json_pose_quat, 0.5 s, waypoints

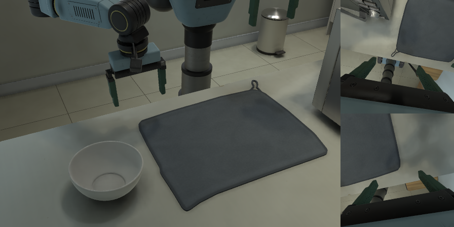R 411 -394 1108, -1 7 -100, -7 -100 -7, 110. L 421 -25 1251, 0 0 -100, 0 -100 0, 110. Camera 1168 -666 1621, -74 35 -58, 42 91 0
{"right": {"position": [0.411, -0.394, 1.108], "rotation": [0.033, -0.999, 0.033, 0.008], "gripper": 0.110}, "left": {"position": [0.421, -0.025, 1.251], "rotation": [0.000, 1.000, 0.000, 0.000], "gripper": 0.110}}

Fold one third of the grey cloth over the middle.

{"right": {"position": [0.421, -0.391, 1.110], "rotation": [0.003, -1.000, 0.024, 0.002]}, "left": {"position": [0.421, -0.025, 1.250]}}
